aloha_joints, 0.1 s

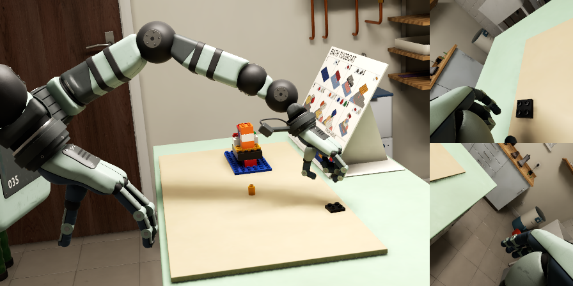R joints 158 69 53 103 77 -15 -68, 464 -372 213, 0 0 -100, 98 21 0, 81, tips 13 -10 103, 18 89 104, 3 89 105, -11 90 102. L joints 123 15 11 66 -2 -25 -30, 681 228 62, -1 0 -100, -94 34 1, 22, tips 13 -15 90, 14 -64 92, 5 -36 62, -8 -34 55. Torso joints 602. Base. Camera 748 -957 490, -23 94 -27, 97 22 -8
[2.152, 0.261, 0.185, 1.154, -0.027, -0.439, -0.528, 0.27, 0.013, -0.015, 0.090, 0.014, -0.064, 0.092, 0.005, -0.036, 0.062, -0.008, -0.034, 0.055, 2.754, 1.203, 0.928, 1.794, 1.339, -0.264, -1.183, 1.00, 0.013, -0.010, 0.103, 0.018, 0.089, 0.104, 0.003, 0.089, 0.105, -0.011, 0.090, 0.102, 0.602, 0.000, 0.000, 0.000]

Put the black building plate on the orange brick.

[2.060, 0.202, 0.217, 1.047, -0.009, -0.437, -0.490, 0.28, 0.013, -0.015, 0.090, 0.014, -0.063, 0.092, 0.005, -0.037, 0.062, -0.008, -0.034, 0.055, 2.755, 1.204, 0.928, 1.795, 1.340, -0.264, -1.182, 1.00, 0.013, -0.010, 0.103, 0.018, 0.089, 0.104, 0.003, 0.089, 0.105, -0.011, 0.090, 0.102, 0.602, 0.000, 0.000, 0.000]
